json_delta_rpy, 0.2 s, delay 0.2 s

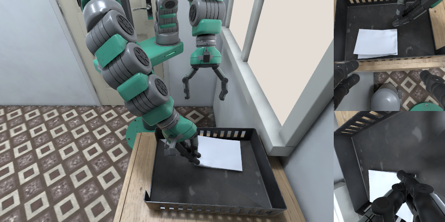R 805 -350 887, 48 31 -82, -69 -45 -57, 0, tips 0 25 141, 12 20 156, -12 19 156. L 702 -214 974, 33 -34 -88, -80 -60 -6, 92, tips 0 56 145, 12 -54 146, -12 -54 146. Camera 963 -591 1326, -57 46 -68, 68 73 -7

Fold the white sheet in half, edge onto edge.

{"right": {"position": {"x": 1.5, "y": -0.9, "z": -9.6}, "rotation": {"roll": -0.5, "pitch": 0.6, "yaw": 0.5}, "thumb": {"thumb_x": 0.0, "thumb_y": 1.0, "thumb_z": -0.1}, "index": {"index_x": 0.0, "index_y": 3.1, "index_z": 2.2}, "middle": {"middle_x": 0.0, "middle_y": -1.2, "middle_z": 0.2}}}
